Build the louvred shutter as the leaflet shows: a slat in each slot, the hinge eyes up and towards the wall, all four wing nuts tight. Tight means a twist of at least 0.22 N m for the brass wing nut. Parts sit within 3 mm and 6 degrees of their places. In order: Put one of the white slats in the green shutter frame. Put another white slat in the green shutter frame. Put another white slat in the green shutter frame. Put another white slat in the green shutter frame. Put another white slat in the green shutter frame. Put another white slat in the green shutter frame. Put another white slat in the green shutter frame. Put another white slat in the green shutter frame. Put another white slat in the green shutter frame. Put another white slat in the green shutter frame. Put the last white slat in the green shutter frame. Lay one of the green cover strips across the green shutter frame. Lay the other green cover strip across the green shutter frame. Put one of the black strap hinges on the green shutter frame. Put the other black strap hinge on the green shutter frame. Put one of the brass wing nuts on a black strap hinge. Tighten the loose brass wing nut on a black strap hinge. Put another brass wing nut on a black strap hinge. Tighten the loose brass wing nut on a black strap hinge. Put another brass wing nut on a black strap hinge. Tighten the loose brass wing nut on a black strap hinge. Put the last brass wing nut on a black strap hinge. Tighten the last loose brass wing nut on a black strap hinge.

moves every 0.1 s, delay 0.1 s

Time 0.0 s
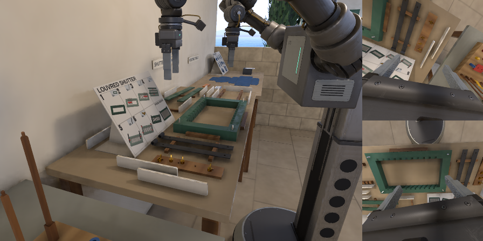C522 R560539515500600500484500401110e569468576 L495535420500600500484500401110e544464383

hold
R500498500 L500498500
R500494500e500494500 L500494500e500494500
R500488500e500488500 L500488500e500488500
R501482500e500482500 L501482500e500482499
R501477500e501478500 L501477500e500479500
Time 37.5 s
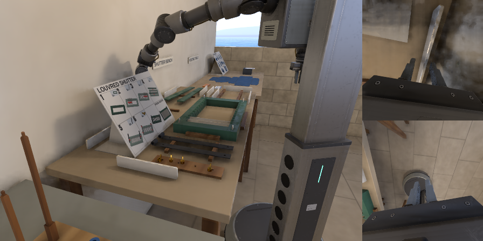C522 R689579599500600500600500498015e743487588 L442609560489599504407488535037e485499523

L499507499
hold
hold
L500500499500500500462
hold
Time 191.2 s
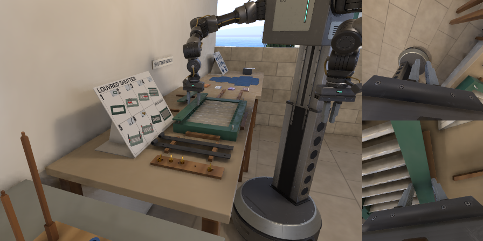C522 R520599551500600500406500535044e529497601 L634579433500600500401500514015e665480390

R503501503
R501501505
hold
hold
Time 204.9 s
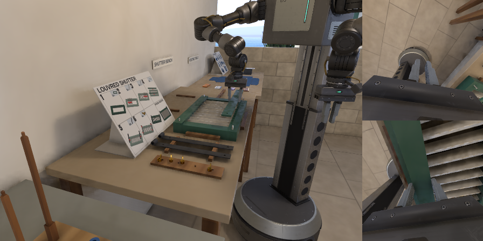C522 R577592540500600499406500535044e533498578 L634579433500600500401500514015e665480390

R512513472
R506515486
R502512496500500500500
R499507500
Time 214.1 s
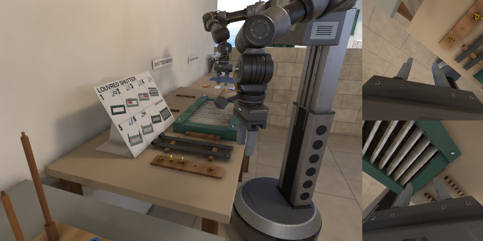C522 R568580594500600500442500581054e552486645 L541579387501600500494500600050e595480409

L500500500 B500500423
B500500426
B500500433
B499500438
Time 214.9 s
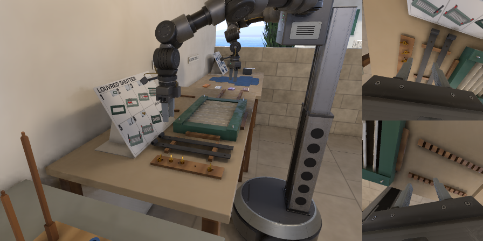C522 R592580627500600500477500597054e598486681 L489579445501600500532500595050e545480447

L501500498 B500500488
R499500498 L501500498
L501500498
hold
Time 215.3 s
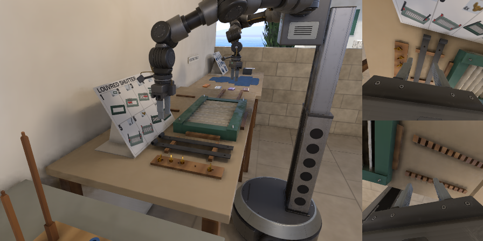C522 R594580629500600500480500598054e604486684 L486579450501600500535500594050e541480452

hold
hold
L510509498
L520519494
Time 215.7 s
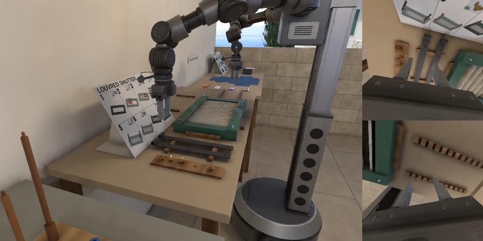C522 R594580629500600500480500598054e603486684 L486579450501600500535500594050e541480452

L531531489
L535538487
L537542488
L535543490
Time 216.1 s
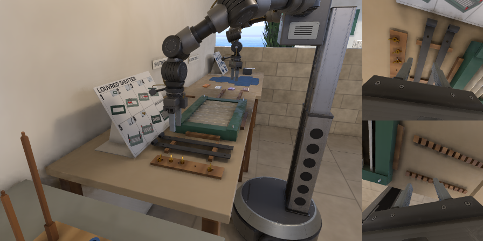C522 R594580629500600500480500598054e603486684 L498593446501600500535500594050e547484443

L527542493
L518539495500500501500
L510531497
L504521498
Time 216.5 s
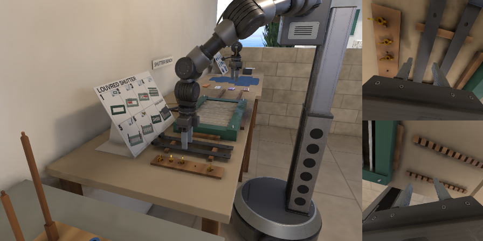C522 R594580629500600500480500598054e603486684 L508609443500600500535500594050e551493439

L501510500
L501503500
hold
L500499500500500500460
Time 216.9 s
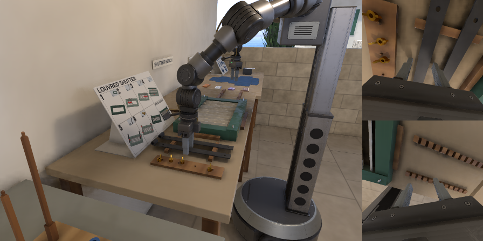C522 R594580629500600500480500598054e603486684 L509613443500600500535500594050e551497441

L500500500500500500460
L500500500500500500460
L500500500500500500468
hold
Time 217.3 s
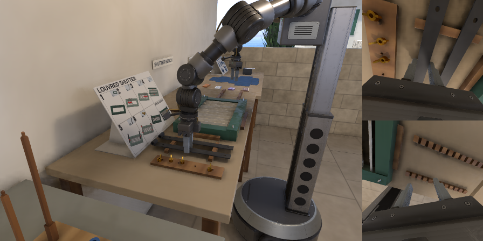C522 R594580629500600500480500598054e603486684 L509613443500600500535500594029e551497441

hold
L500488500
L501476504
L507469519
L515470537
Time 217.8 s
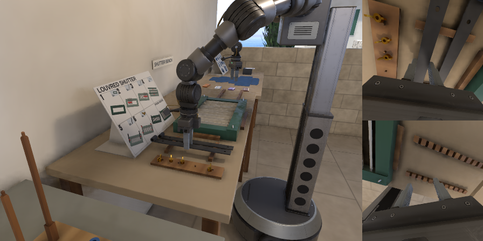C522 R593580629500600500480500598054e603486684 L509607444500600500535500594029e552493438

L519475549e500482495
L519481554e494488504
L519486556
L518487554
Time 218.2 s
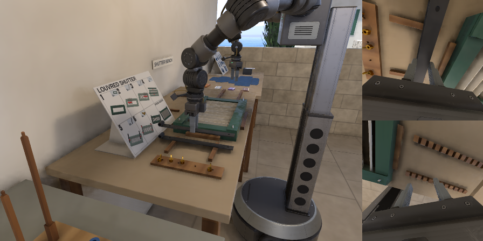C522 R594580629500600500480500598054e603486684 L516599463500600499535501594029e552486436

L518487550
L517488545
L514495536
L510504527
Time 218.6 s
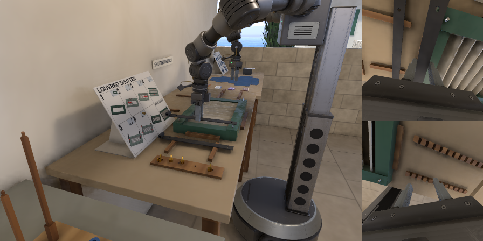C522 R594580629500600500480500598054e603486684 L523594483500600500535500594029e548486441

L506510516
L502510506
L500506500
hold
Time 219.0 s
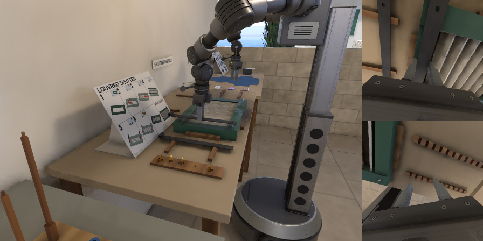C522 R593580629500600500480500598054e603486684 L525598488500600500535500594029e546489446

hold
hold
hold
hold
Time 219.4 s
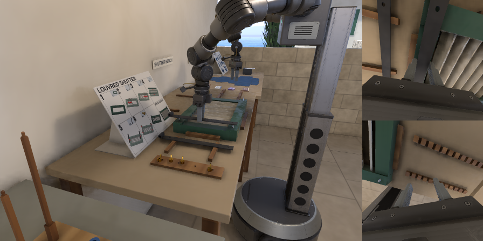C522 R594580629500600500480500598054e603486684 L525598488500600500535500594029e546489446

hold
L501500500
L503502499
L504504499
L503505499
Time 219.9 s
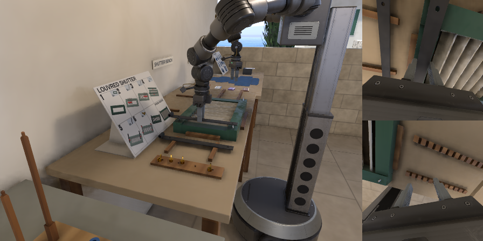C522 R594580629500600500480500598054e603486684 L525599488500600500535500594029e546489446

L501505500
L500505500e498502504
L500505500e498501504
L500505501
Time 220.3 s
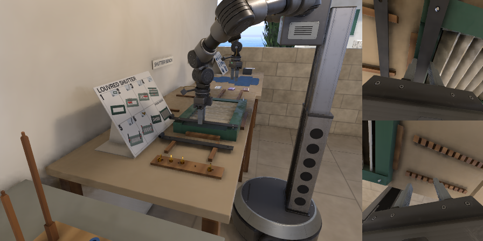C522 R594580629500600500480500598054e603486684 L526601488500600500535500594029e546491447

L500504501
hold
L500499500
hold
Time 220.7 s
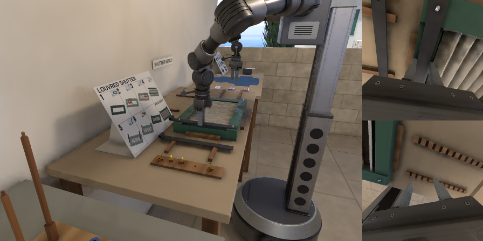C522 R594580629500600500480500598054e603486684 L525603488500600500535500594029e545491447

hold
hold
hold
hold
R504497510500504500500 L501499500500501500515
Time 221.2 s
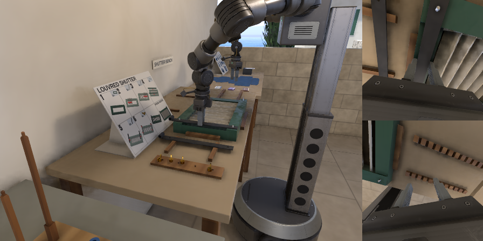C522 R594580629500600500480500598054e603486684 L525603488500600500535500594029e545491447

R508494522500508500500 L501498501500501500512
R514489535500513500500 L500488501
R518486543500517500500 L498475500
R521485547500519500500 L486465493
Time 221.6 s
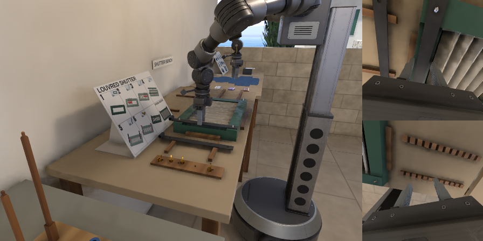C522 R597577639500600500493500600054e610484690 L525600488500600500536500593041e545490447

R520485548500519500500 L473463483500499500509
R519485548500518500500e554482528 L462468474
R517484546500518500500 L458476470
R515483546500518500500 L457481470
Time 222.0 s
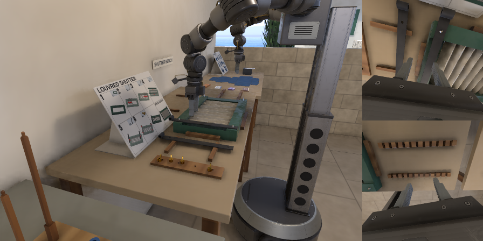C522 R605571658499600500519500598054e631477704 L514587480500600500535500594050e547482443

R514482547500519499500 L460481472
R517484549500519499500 L466483477
R519487548500518500500 L473486483
R519488546501517500500 L481490488
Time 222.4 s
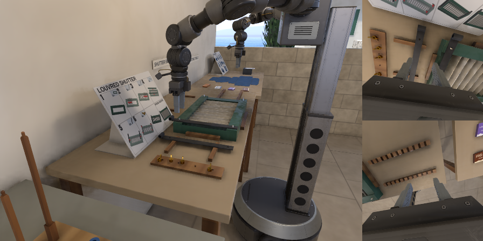C522 R611564677500600499544501590054e653472711 L499580470500600500535500594050e545479444

R516488540501514500500 L489494492
R511490529500510500500 L495498496
R507493518500507500500
R503497508 L499500500
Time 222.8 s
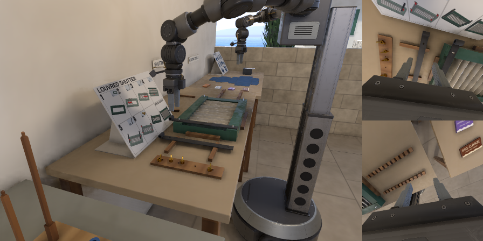C522 R617560692499600499559501581054e669471712 L495577467500600500535500594050e544478446

hold
hold
R501500500
R501500500
hold
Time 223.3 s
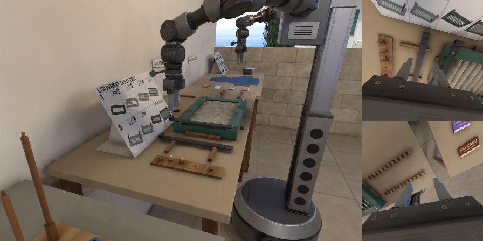C522 R617559693499600500561500580054e671471712 L495577467500600500535500594050e544478446

hold
L507510496
L516522492
L525535488e510512487
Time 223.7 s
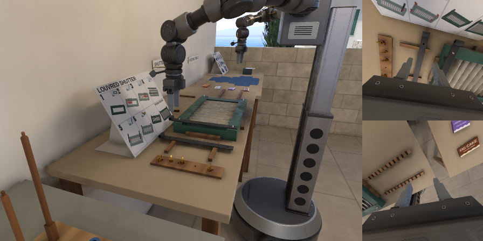C522 R618559693499600500561500580054e671471712 L495578467500600500535500594050e544478446

L529542488
L534545488
L534545488
L527543490
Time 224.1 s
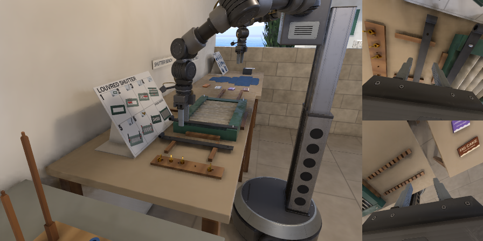C522 R618559693499600500560500580054e671471712 L507594462500600500535500594050e548485441

L518540492
L509531496
L503520499
L500510500
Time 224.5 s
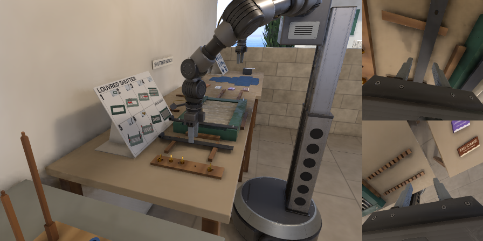C522 R618559693499600500560500580054e671471712 L515610459500600500535500594050e551494440

hold
L500500500
L500499500500501500460
L500499500500500500460
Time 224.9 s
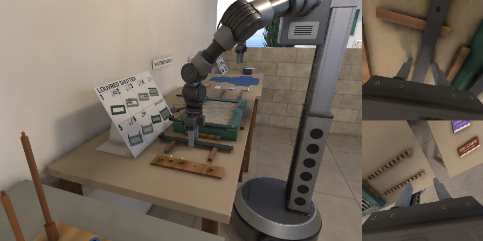C522 R618559693499600500560500580054e671471712 L515613459500600500535500594050e551495441

L500500500500500500460
L500500500500500500468
hold
hold
hold
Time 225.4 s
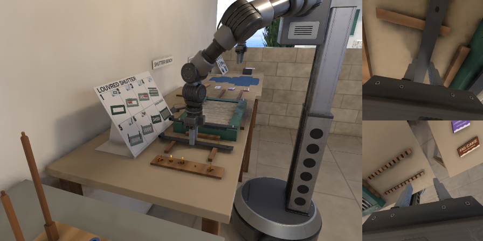C522 R618559693499600500560500580054e671471712 L515613459500600500535500594029e551495441

hold
L500488502
L502475506
L507466521
L515466535
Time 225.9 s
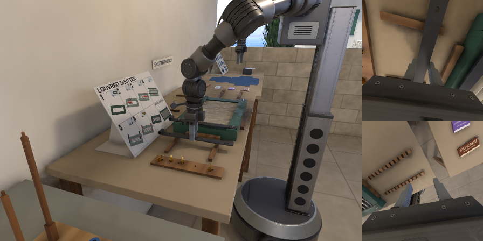C522 R617559693500600500560500580054e671471712 L515607461500600500535500594029e551492439

L518470545
L518475548e491489509
L518478550e487492516
L518480550e485493520
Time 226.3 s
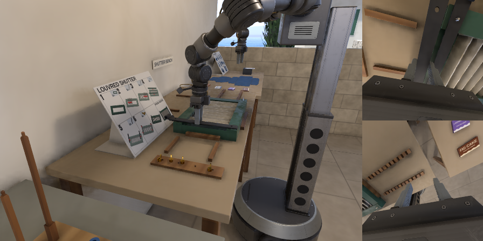C522 R618559693499600500561500580054e671471712 L522596479500600500535500594029e550487439

L517481551
L517483551
L519485552
L520487553
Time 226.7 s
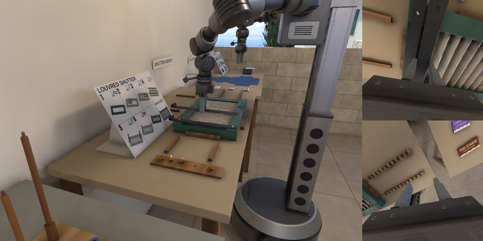C522 R617559693500600500560500580054e671471712 L529588499500600500535500594029e543485449

L521490552
L521492551e483500545
L521493550
L522493551
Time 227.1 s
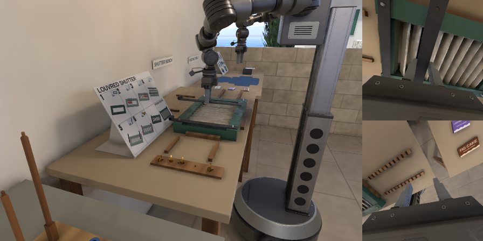C522 R617559693500600500560500580054e671471712 L537585520500600500535500594029e536486465

L523495553
L524497554
L523498554
L522498552
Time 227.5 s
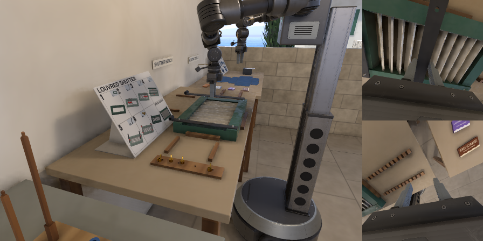C522 R617559693500600500560500580054e671471712 L546584541500600500535500594029e532488486

L521499552e503502557
L520501553e506494562
L519504553e510495561
L520506554e514501557
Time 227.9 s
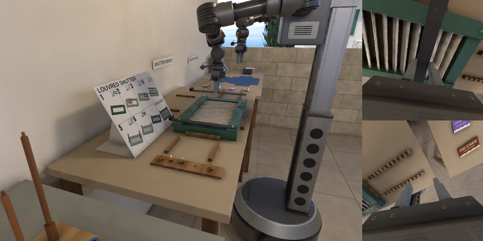C522 R617559693500600500560500580054e671471712 L554584563500600500535500594029e533489509

L520508552
L519510551
L517511547
L517513543
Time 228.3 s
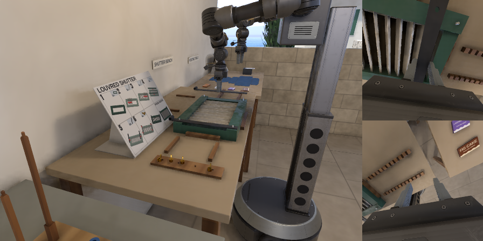C522 R617559693500600500560500580054e671471712 L561588584500600499535500594029e539491532

L513516534
L509518525
L504516513
L503512505
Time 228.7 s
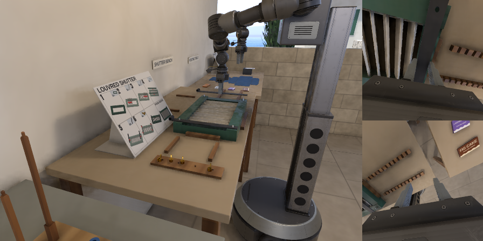C522 R618559694499600500560500580054e671471712 L566595597500600500535500594029e548497546

hold
L500501499
hold
hold
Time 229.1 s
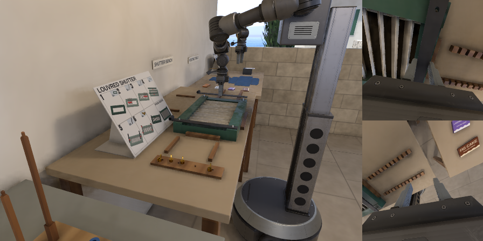C522 R617559693500600500560500580054e671471712 L566598598500600500535500594029e550499547

hold
L500500500
L500502500
L500504500
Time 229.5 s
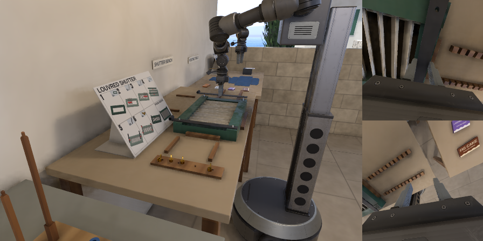C522 R617559693500600500560500580054e671471712 L566598598500600500535500594029e550499547

L499505500
L499505500
L500505500
L500505500
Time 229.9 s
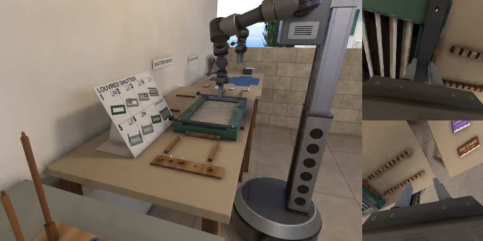C522 R618559693499600500560500580054e671471712 L566600598500600500535500593029e551501547

L501505500
hold
hold
L500499499
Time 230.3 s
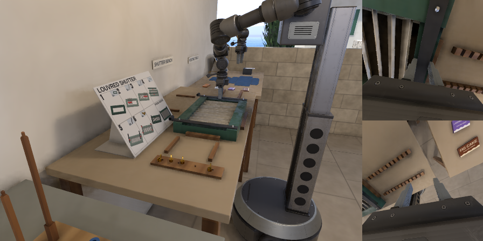C522 R617559693500600500560500580054e671471712 L566602598500600500535500594029e552502547

hold
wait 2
L500500500500500500515
L500500500500500500512
hold
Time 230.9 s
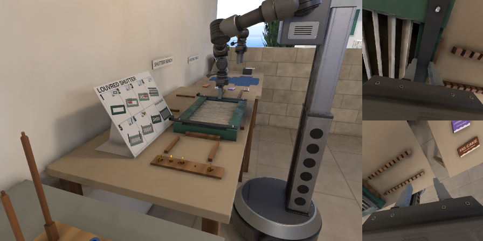C522 R617559693499600500560500580054e671471712 L566603598500600500535500594029e552503547

hold
L500498500
L500488500
L500476499500499500500
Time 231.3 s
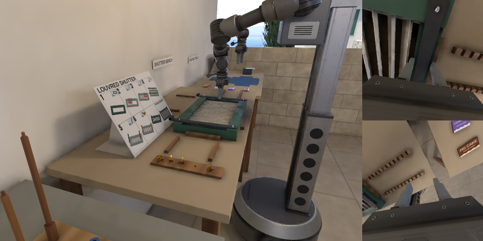C522 R618559693499600500560500580054e671471712 L566602598500600500535500594041e552502547

L498473485500495500500
L495479467500490500500
L490488451500486500500
L487495443500484500500
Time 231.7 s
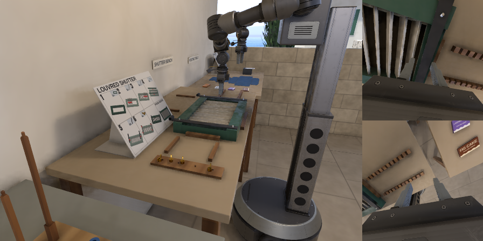C522 R618559694499600500560501580054e671471712 L566593592500600500529500596041e546497541

L486500441500484499500
L486501442500484499500
L486501444500484500500
L487501445499484500500
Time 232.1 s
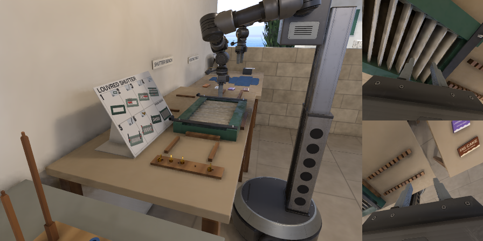C522 R617559693500600500560500580054e671471712 L560592569500600501507499600041e537498519

L488502444499484500500
L489502443500484500484
L490501442500483499500
L490501442500483499500
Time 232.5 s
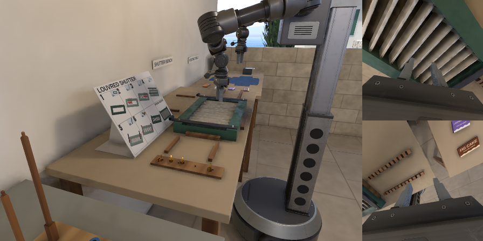C522 R618559693499600500560501580054e671471712 L556593547500600501485499599041e534499496

L488501442499484500500e506492440
L487501441499484500500e510490440
L486500442500484500500e515490439
L487500442500484500500e519490439
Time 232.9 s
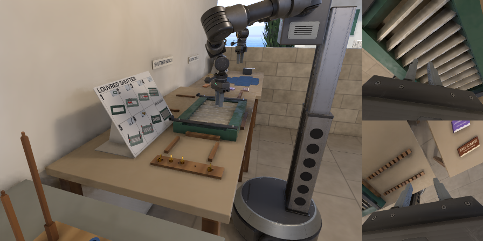C522 R617559693499600500560500580054e671471712 L551593523500600500462500593025e536496471

L486501442500484500500
L485503444500484500500
L485504445500483500500
L487503447500483500500
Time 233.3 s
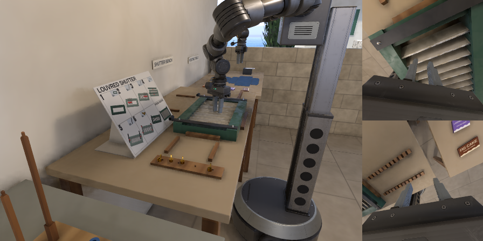C522 R618559693499600500560500580054e671471712 L546594500500600500442500582025e545492447

L489502446500484500500
L491501444500484500500
L490501444500484500500e527487468
L487502445500484500500e524488474
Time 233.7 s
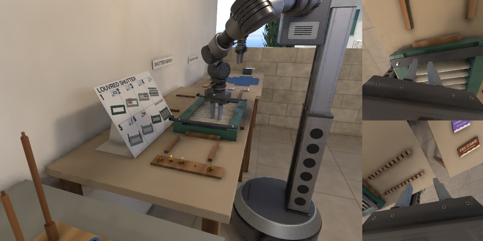C522 R617559693499600500560501580054e671471712 L541595478500600500425500566025e557489431

L485502445500484500500e522490478
L485501444499484500500e521493481
L486500444499483500500e518491484
L486499444500483501500
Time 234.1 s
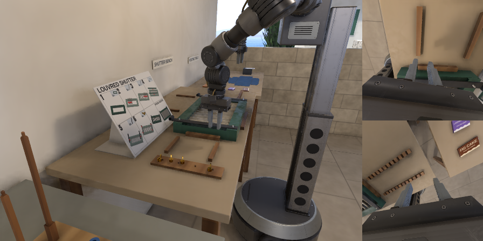C522 R618559693499600500560500580054e671471712 L536595455501600500412500548025e567485422

L486499443500484501500
L487499443500484500500
L488500445500484500500
L489501448499485500500
